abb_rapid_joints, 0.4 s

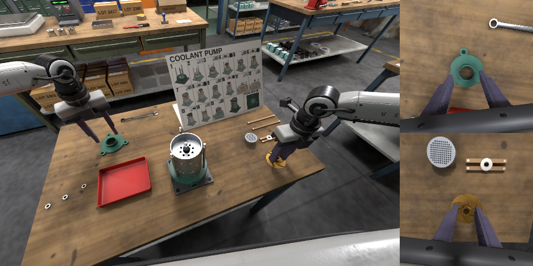R joints 96 67 -116 113 -95 71 -140, 397 -331 21, 0 1 -100, 9 -100 -1, 35. L joints 96 42 -110 76 -81 76 -120, 550 302 62, 0 0 -100, 49 -87 0, 56. Torso joints 348. Base. Head -7 50. Camera 146 -9 512, 63 -8 -77, -12 -99 0
T_ROB_R: MoveAbsJ [96.4,67.5,-115.6,112.8,-95.2,70.8,-139.9], vmax, fine, tool0;
T_ROB_R: g_MoveTo 35.4;
T_ROB_L: MoveAbsJ [96.4,42.4,-110.4,75.7,-81.2,75.8,-119.6], vmax, fine, tool0;
T_ROB_L: g_MoveTo 56.4;
Set_torso [348.0];
Set_base [0.0,0.0,0.0];
Set_head [-7.0,50.4];

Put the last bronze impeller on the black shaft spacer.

T_ROB_R: MoveAbsJ [96.4,67.3,-115.5,112.8,-95.2,70.8,-139.7], vmax, fine, tool0;
T_ROB_R: g_MoveTo 28.4;
T_ROB_L: MoveAbsJ [96.4,42.4,-110.3,75.7,-81.2,75.9,-119.6], vmax, fine, tool0;
